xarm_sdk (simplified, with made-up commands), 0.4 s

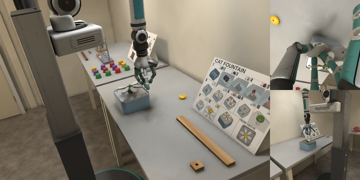R 386 -5 175, 2 -1 -100, -72 69 -2, 30, tips 0 -22 149, 112 -36 130, 14 19 149, -15 17 148, -86 -28 147. Base. Camera -122 -983 686, 36 82 -45, 87 -46 -14
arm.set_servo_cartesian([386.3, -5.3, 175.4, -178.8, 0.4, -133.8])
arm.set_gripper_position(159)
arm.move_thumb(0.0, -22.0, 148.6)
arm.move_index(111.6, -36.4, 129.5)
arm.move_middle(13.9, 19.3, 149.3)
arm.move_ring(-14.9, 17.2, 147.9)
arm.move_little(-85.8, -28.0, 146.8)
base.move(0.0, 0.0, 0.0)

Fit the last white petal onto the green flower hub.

arm.set_servo_cartesian([374.5, 75.9, 178.9, -175.9, 1.4, -117.5])
arm.set_gripper_position(81)
arm.move_thumb(0.0, -19.3, 147.8)
arm.move_index(111.5, -36.5, 129.6)
arm.move_middle(13.5, 17.7, 148.8)
arm.move_ring(-12.3, 12.5, 145.9)
arm.move_little(-86.0, -28.2, 146.3)
base.move(0.0, 0.1, 0.0)
